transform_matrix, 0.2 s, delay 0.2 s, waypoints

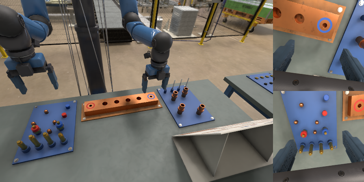R 555 -209 203, 0 0 -100, 0 100 0, 94. L 585 253 124, 0 0 -100, 0 100 0, 94. Base. Camera 1034 -14 539, -71 28 -65, 32 95 5
right matrix: -1.000 0.000 0.000 0.555 0.000 1.000 0.000 -0.209 0.000 0.000 -1.000 0.203; gripper: 0.094
left matrix: -1.000 0.000 0.001 0.585 0.000 1.000 0.001 0.253 -0.001 0.001 -1.000 0.124; gripper: 0.094
base: 0.000 0.000 0.000

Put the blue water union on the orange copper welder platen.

right matrix: -1.000 0.000 0.000 0.556 0.000 1.000 0.000 -0.209 0.000 0.000 -1.000 0.204
left matrix: -1.000 0.000 0.000 0.585 0.000 1.000 0.000 0.254 0.000 0.000 -1.000 0.124
base: 0.081 0.045 -0.048
